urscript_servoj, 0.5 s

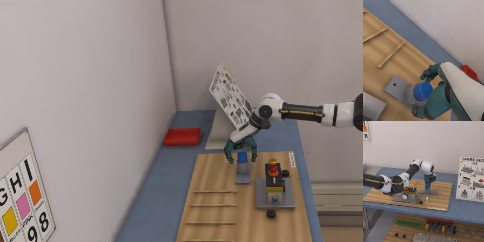R joints 45 31 47 31 -58 -14, 601 -534 70, 0 1 -100, 99 -16 0, 61, tips 15 9 125, 24 85 125, 6 85 126, -10 42 64, -22 40 58. Torso joints 355. Base. Camera 737 746 776, 4 -92 -39, -99 0 -12
servoj([0.7845, 0.5494, 0.8268, 0.5414, -1.0187, -0.2417])
rq_move(94)
set_thumb([0.015, 0.009, 0.125])
set_index([0.024, 0.085, 0.125])
set_middle([0.006, 0.085, 0.126])
set_ring([-0.010, 0.042, 0.064])
set_little([-0.022, 0.040, 0.058])
set_torso([0.355])
set_base([0.000, 0.000, 0.0000])

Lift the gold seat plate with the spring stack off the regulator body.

servoj([0.5740, 0.6149, 1.4127, 0.5364, -1.3348, 0.0556])
rq_move(80)
set_thumb([0.015, 0.006, 0.125])
set_index([0.024, 0.087, 0.125])
set_middle([0.006, 0.088, 0.126])
set_ring([-0.010, 0.041, 0.065])
set_little([-0.021, 0.039, 0.060])
set_base([0.000, 0.000, -0.0002])
